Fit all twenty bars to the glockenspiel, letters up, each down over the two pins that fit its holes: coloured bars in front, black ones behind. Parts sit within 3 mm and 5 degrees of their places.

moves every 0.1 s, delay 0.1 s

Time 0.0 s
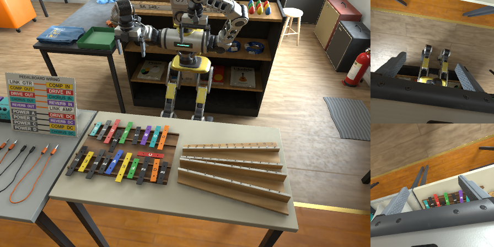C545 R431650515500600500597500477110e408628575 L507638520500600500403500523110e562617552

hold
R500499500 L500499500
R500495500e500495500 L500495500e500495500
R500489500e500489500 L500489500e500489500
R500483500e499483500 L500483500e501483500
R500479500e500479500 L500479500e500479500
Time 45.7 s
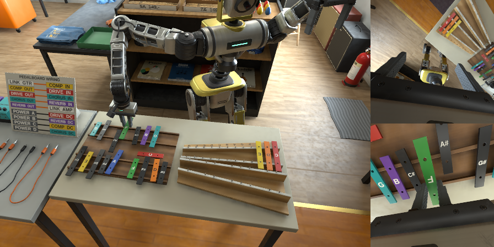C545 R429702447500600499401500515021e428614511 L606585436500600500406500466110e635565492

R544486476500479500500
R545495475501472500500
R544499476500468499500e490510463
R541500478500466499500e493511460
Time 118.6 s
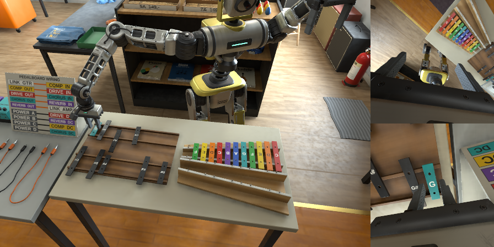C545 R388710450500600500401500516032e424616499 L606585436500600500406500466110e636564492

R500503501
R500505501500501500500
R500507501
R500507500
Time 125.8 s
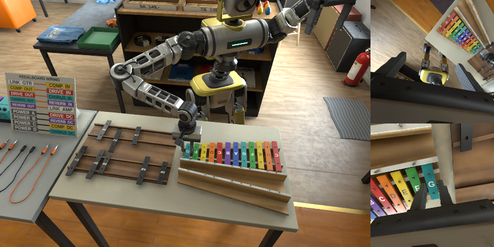C545 R498702409500600500401500515025e436633443 L606585436500600500406500466110e636564492

R458489501
R449493501500500500507
R445497500
R444499500
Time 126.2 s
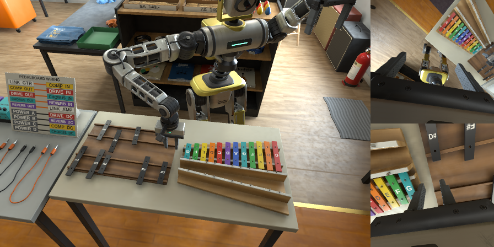C545 R479698409500600499401500515032e429625455 L606585436500600500406500466110e636564492

R443500500
R442500501
R442501502
R442501502e497491520
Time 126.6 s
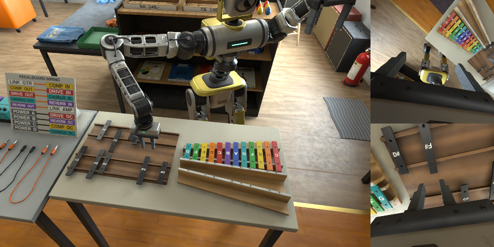C545 R455698410500600500401500515032e425616468 L606585436500600500406500466110e636564492

R444500502
R445499501
R445500502
R444500502500501501500
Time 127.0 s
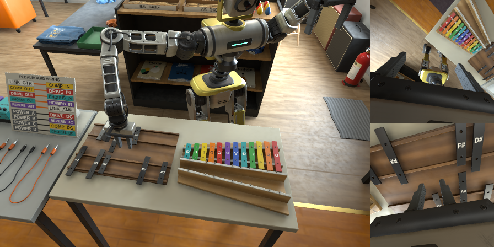C545 R431698410500600500401501515032e424613475 L606585436500600500406500466110e636564492

R443500502
R442500501
R443501501500500500500
R445504501
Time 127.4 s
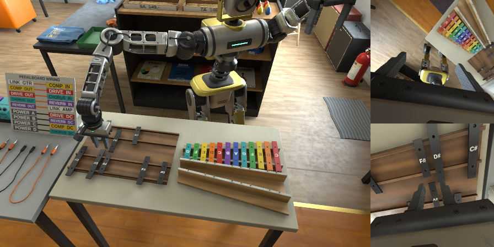C545 R406698410500600500401500516032e424613474 L606585436500600500406500466110e636564492

R448509501
R455515501
R467521501
R479523501
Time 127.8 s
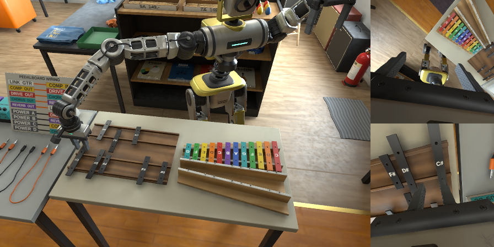C545 R386703411501600500401501516032e425619466 L606585436500600500406500466110e636564492

R490520500
R496513500
hold
R499501500
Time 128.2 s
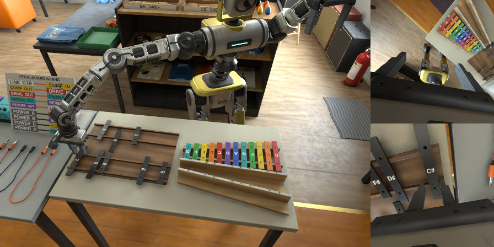C545 R382710411500600500401500516032e427625459 L606585436500600500406500466110e636564492

hold
hold
R499502501
R498504502
R498506502
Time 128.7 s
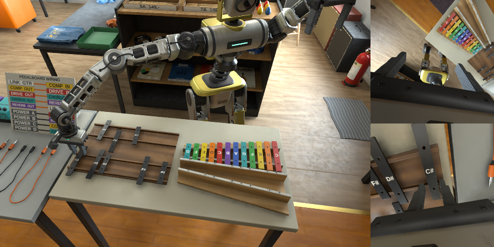C545 R381710411500600500401500516032e428626458 L606585436500600500406500466110e636564492

R498507501
R499506501
hold
R500501500
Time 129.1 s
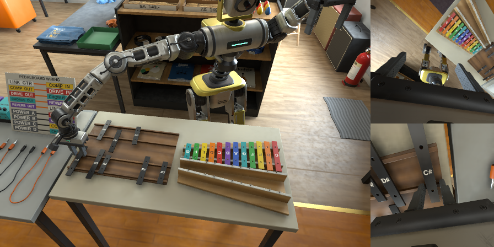C545 R381713412500600500401500516032e428627457 L606585436500600500406500466110e636564492

hold
R500500500500500500468
hold
hold
hold
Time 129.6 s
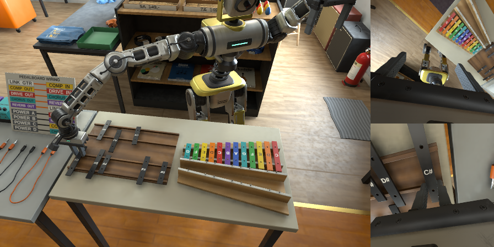C545 R381713412500600500401500516022e428627457 L606585436500600500406500466110e636564492

R500496500
R500488500
R503475499
R508462499
R517457497e491480528
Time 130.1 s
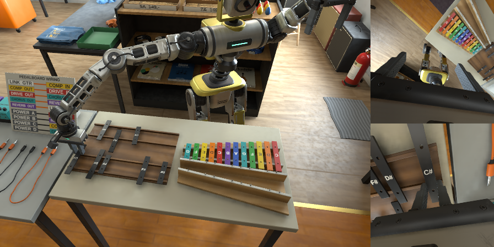C545 R381708411500600500401500516022e427624460 L606585436500600500406500466110e636564492

R529460494e493483529
R541470492e495487525
R549482491
R553493491
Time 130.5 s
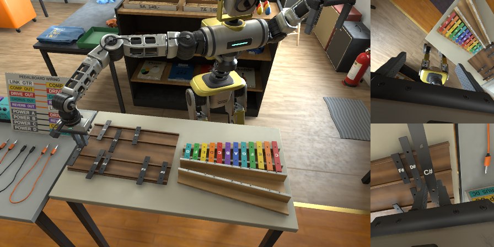C545 R393692409499600500401500516022e424616472 L606585436500600500406500466110e636564492

R554498491
R554500490
R555500490
R556501491
